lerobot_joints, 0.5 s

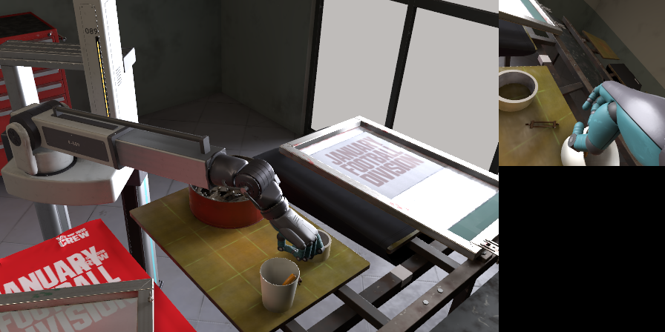R joints -64 97 268 6 -60 -11, 396 781 100, 1 1 -100, 29 96 1, 11, tips 17 26 104, 18 68 105, 6 36 87, -9 32 78, -18 32 70. Torso joints 674. Camera 1261 740 896, -84 -8 -54, -11 99 2
{"j1.pos": -63.8, "j2.pos": 97.0, "j3.pos": 268.2, "j4.pos": 6.2, "j5.pos": -60.0, "j6.pos": -10.7, "grip.pos": 12, "thumb_x.pos": 17.2, "thumb_y.pos": 25.5, "thumb_z.pos": 103.5, "index_x.pos": 17.6, "index_y.pos": 67.8, "index_z.pos": 105.1, "middle_x.pos": 6.5, "middle_y.pos": 36.0, "middle_z.pos": 86.9, "ring_x.pos": -9.1, "ring_y.pos": 31.5, "ring_z.pos": 77.9, "little_x.pos": -18.4, "little_y.pos": 31.7, "little_z.pos": 69.9, "t1.pos": 674.2}

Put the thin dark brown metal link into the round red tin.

{"j1.pos": -66.4, "j2.pos": 93.9, "j3.pos": 249.5, "j4.pos": 3.6, "j5.pos": -51.3, "j6.pos": -38.7, "grip.pos": 11, "thumb_x.pos": 17.1, "thumb_y.pos": 26.6, "thumb_z.pos": 104.2, "index_x.pos": 17.3, "index_y.pos": 68.0, "index_z.pos": 105.3, "middle_x.pos": 6.5, "middle_y.pos": 36.0, "middle_z.pos": 87.4, "ring_x.pos": -8.3, "ring_y.pos": 31.5, "ring_z.pos": 78.0, "little_x.pos": -17.5, "little_y.pos": 32.7, "little_z.pos": 71.0, "t1.pos": 674.2}
